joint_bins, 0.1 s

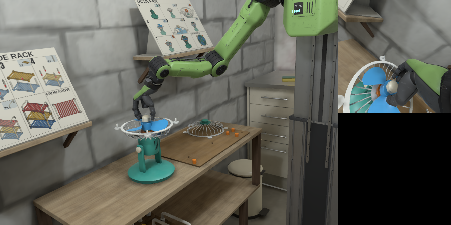R joints 15 33 84 -92 69, 477 -476 258, -8 6 -100, 22 -97 -7, 49, tips 15 15 124, 24 78 125, 6 79 125, -10 40 65. Torso joints 942. Base. Camera 1194 503 613, -63 -73 -27, -74 67 -7

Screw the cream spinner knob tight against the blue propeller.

123 129 134 139 93 129 128 128 128 128 128 128 128 128 128 128 128 128 128 128 128 128
